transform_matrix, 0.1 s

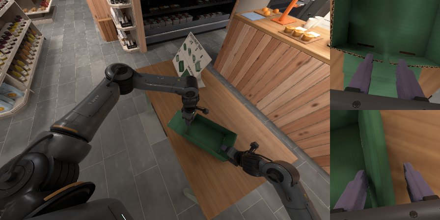R 568 -134 31, 39 22 -89, 13 -97 -18, 61. L 560 142 69, 3 -20 -98, -99 -14 0, 39. Base. Camera 212 46 706, 40 36 -84, 66 -75 0
right matrix: 0.911 0.128 0.393 0.568 0.042 -0.974 0.221 -0.134 0.411 -0.184 -0.893 0.031; gripper: 0.061
left matrix: 0.134 -0.990 0.033 0.560 -0.969 -0.138 -0.204 0.142 0.207 -0.005 -0.978 0.069; gripper: 0.039
base: 0.000 0.000 0.000

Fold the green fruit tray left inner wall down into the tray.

right matrix: 0.901 0.131 0.414 0.567 0.094 -0.990 0.107 -0.135 0.424 -0.057 -0.904 0.024; gripper: 0.060
left matrix: 0.135 -0.990 0.032 0.559 -0.969 -0.138 -0.203 0.142 0.206 -0.003 -0.979 0.068
